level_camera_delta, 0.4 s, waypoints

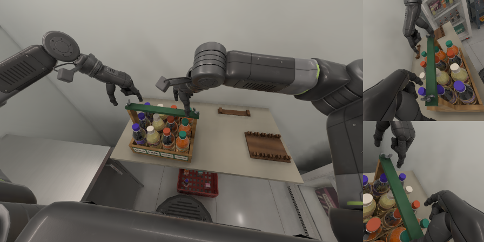R 1 320 344, 0 100 0, -42 0 91, 55, tips 15 0 125, 15 96 126, 6 43 74, -10 40 66, -21 39 59. L -212 319 370, 0 100 0, -97 0 -25, 56, tips 14 1 124, 15 -95 125, 6 -44 74, -10 -41 66, -21 -39 60. Head 7 50. Camera 1484, 0 77 64, 100 0 0

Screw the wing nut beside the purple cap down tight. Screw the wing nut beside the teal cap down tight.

R552497472499494500499t500502500i500498500m501500499r500499500l499500500 L501499493499422500476t500485500i500516500m500500500l500500500
